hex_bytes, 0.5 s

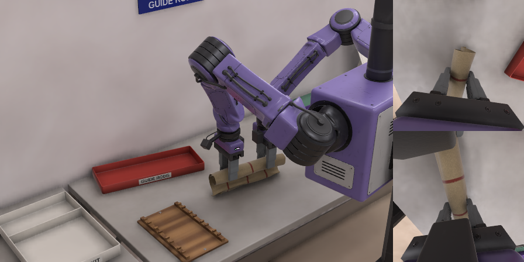R 201 942 1594, 0 100 0, -48 0 88, 39. L 80 943 1527, 1 100 0, -48 0 88, 39. Base. Camera 1815, -1 46 89, 100 2 0

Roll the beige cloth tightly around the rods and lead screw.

7F390B9237E68057FFAA47F390590C80A7FD800A9E800800800
